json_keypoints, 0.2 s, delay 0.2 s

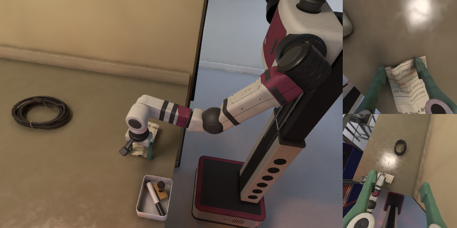R 509 58 639, 50 10 -86, 4 -99 -9, 100. L 501 261 16, 2 -1 -100, 99 -12 2, 66. Camera 347 746 812, 6 -66 -75, -99 -16 6
{"right": {"points": [448.8, 46.1, 742.2, 506.8, 117.9, 644.8, 511.7, -1.4, 633.6]}, "left": {"points": [498.8, 261.5, 136.4, 543.6, 255.5, 17.3, 458.7, 266.2, 15.5]}}

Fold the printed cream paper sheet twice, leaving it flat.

{"right": {"points": [452.7, 46.6, 741.1, 510.5, 118.4, 643.6, 515.4, -1.0, 632.5]}, "left": {"points": [497.3, 260.8, 131.3, 537.0, 255.7, 12.0, 461.7, 265.1, 10.7]}}
